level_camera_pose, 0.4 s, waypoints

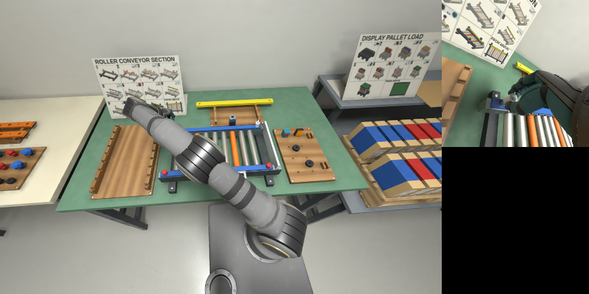R -234 537 492, 0 100 2, 43 -2 90, 12, tips 12 27 104, 20 51 105, 5 52 105. Base. Camera 1465, 0 82 57, 100 0 0
R441634373500600502543498590012t500500500i500500500m500500500 B500500500

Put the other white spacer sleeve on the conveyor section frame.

R441640373500600502543498590001t501513496i499494498m500494497
